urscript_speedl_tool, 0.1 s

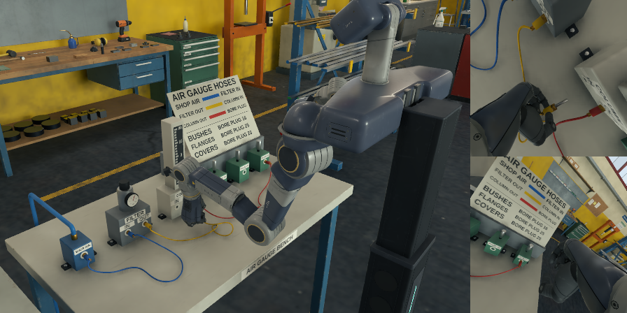R 259 579 1538, -16 97 20, -60 -25 76, 13, tips 18 27 106, 17 66 108, 6 44 74, -10 40 66, -22 39 60. L -106 806 1204, 45 65 61, 41 -76 51, 1, tips 18 -36 105, 19 -58 107, 6 -45 63, -10 -43 56, -22 -42 51. Base. Camera 850, 1 43 90, 100 -1 0

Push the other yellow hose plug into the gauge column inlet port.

speedl(in_tool([0.003, 0.001, 0.000, 0.00, 0.00, 0.00]), a=5) # right
rq_move(221) # right
set_thumb([0.000, 0.000, 0.000]) # right
set_index([0.000, 0.000, 0.000]) # right
set_middle([0.000, 0.000, 0.000]) # right
set_ring([0.000, 0.000, 0.000]) # right
set_little([0.000, 0.000, 0.000]) # right
speedl(in_tool([0.070, -0.045, -0.019, 0.00, 0.00, 0.00]), a=5) # left
rq_move(255) # left
set_thumb([0.000, 0.000, 0.000]) # left
set_index([0.000, 0.000, 0.000]) # left
set_middle([0.000, 0.000, 0.000]) # left
set_ring([0.000, 0.000, 0.000]) # left
set_little([0.000, 0.000, 0.000]) # left
set_base([0.000, 0.000, 0.00])
